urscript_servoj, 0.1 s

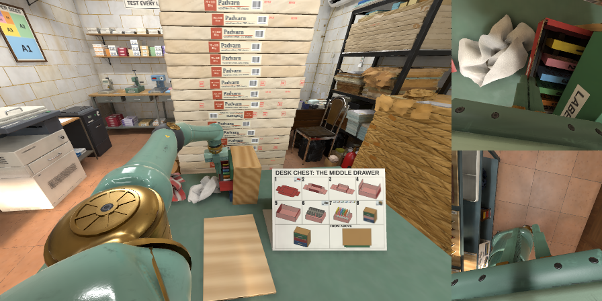R joints 29 49 -23 128 110 -141 101, 394 -290 165, 17 1 -98, -2 -100 -1, 20. L joints 95 73 -117 45 138 -80 53, 408 691 128, 9 -4 -100, 89 -45 10, 1. Torso joints 376. Base. Head 60 29. Camera 98 79 620, 44 76 -48, 87 -50 0
servoj([0.5070, 0.8634, -0.3993, 2.2347, 1.9199, -2.4546, 1.7625]) # right
rq_move(208) # right
servoj([1.6529, 1.2737, -2.0503, 0.7878, 2.4104, -1.3883, 0.9173]) # left
rq_move(253) # left
set_torso([0.376])
set_base([0.000, 0.000, 0.0000])
set_head([1.0496, 0.5001])

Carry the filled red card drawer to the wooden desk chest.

servoj([1.6523, 1.2701, -2.0473, 0.7881, 2.4131, -1.3873, 0.9195]) # left
rq_move(255) # left
set_base([0.000, 0.000, -0.0003])
